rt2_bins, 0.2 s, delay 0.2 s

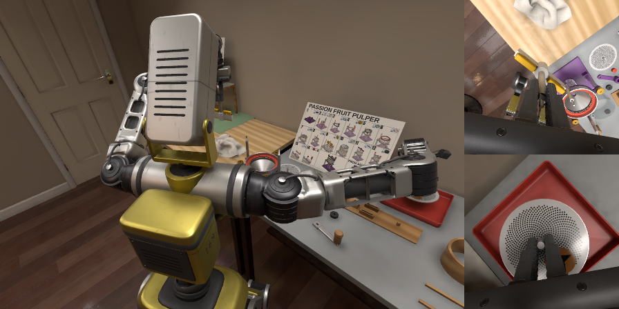R 478 -664 78, 22 -36 -91, -86 -51 0, 11. L 526 103 390, 0 -1 -100, 17 -99 1, 11. Base. Camera -339 -269 704, 78 31 -54, 31 -95 -10

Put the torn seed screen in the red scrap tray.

0 128 128 113 128 128 128 255 128 128 128 128 128 128 255 128 128 128
